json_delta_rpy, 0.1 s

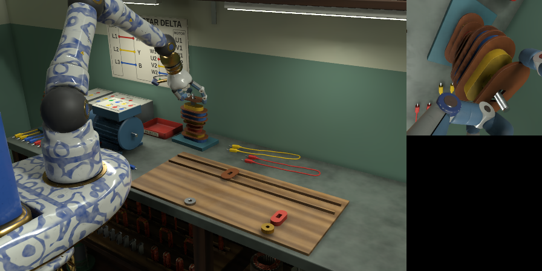R 659 102 173, 40 -4 -92, 92 -6 40, 84, tips 0 28 101, 57 29 146, -52 28 147. Base. Camera -528 -857 693, 73 55 -39, 59 -81 -3

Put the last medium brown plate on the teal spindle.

{"arm": {"position": {"x": -0.1, "y": 0.0, "z": -6.6}, "grip": 0.49}}
